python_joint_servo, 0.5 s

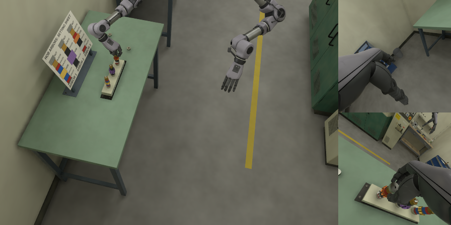R joints 24 20 64 53 -100 -106, 463 -345 162, 1 -1 -100, -18 98 -1, 32, tips 15 23 124, 23 71 125, 5 71 125, -11 40 66, -27 37 59. L joints -24 55 122 30 -54 33, 408 432 305, 0 0 -100, -100 0 0, 96, tips 15 12 123, 26 -105 124, 5 -106 125, -16 -106 122, -40 -102 103. Torso joints 738. Base. Camera 1473 570 1677, -45 -21 -87, -48 88 3
right.servo_j([0.414, 0.343, 1.121, 0.927, -1.746, -1.850])
right.gripper.move(0.032)
right.move_thumb(0.015, 0.023, 0.124)
right.move_index(0.023, 0.071, 0.125)
right.move_middle(0.005, 0.071, 0.125)
right.move_ring(-0.011, 0.040, 0.066)
right.move_little(-0.027, 0.037, 0.059)
left.servo_j([-0.411, 0.968, 2.124, 0.525, -0.935, 0.569])
left.gripper.move(0.096)
left.move_thumb(0.015, 0.012, 0.123)
left.move_index(0.026, -0.105, 0.124)
left.move_middle(0.005, -0.106, 0.125)
left.move_ring(-0.016, -0.106, 0.122)
left.move_little(-0.040, -0.102, 0.103)
torso.move(0.738)
base.move(0.000, 0.000, 0.000)

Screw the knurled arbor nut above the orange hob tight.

right.servo_j([0.486, 0.312, 1.017, 0.855, -1.829, -2.014])
right.gripper.move(0.009)
right.move_thumb(0.016, 0.036, 0.122)
right.move_index(0.022, 0.063, 0.124)
right.move_middle(0.005, 0.062, 0.124)
right.move_ring(-0.011, 0.040, 0.064)
right.move_little(-0.027, 0.037, 0.057)
left.servo_j([-0.411, 0.970, 2.124, 0.527, -0.934, 0.570])
